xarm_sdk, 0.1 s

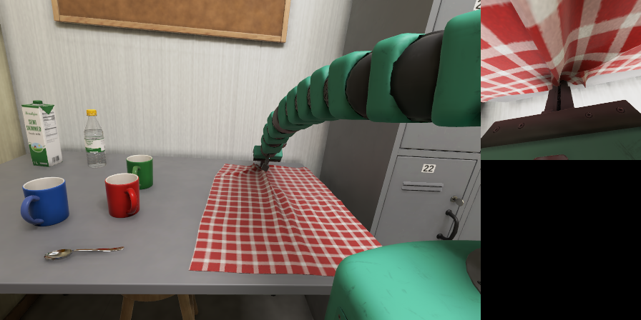R 930 107 17, 68 -1 -73, 1 100 0, 3. Camera -80 302 362, 95 -9 -31, -7 -99 8
arm.set_servo_cartesian([930.4, 106.5, 17.0, 180.0, 43.0, 179.3])
arm.set_gripper_position(22)

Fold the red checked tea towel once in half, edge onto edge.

arm.set_servo_cartesian([929.7, 106.3, 17.3, 180.0, 42.8, 179.3])
arm.set_gripper_position(30)
